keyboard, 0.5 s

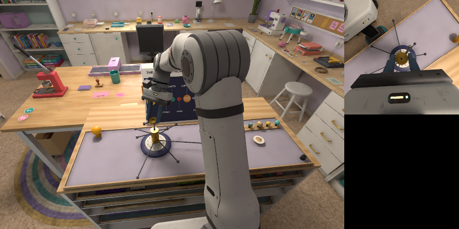R -79 473 493, -21 87 -45, -90 0 43, 35. Base. Camera 658, 0 67 74, 100 0 0

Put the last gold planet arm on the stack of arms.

> f5 s1 x35
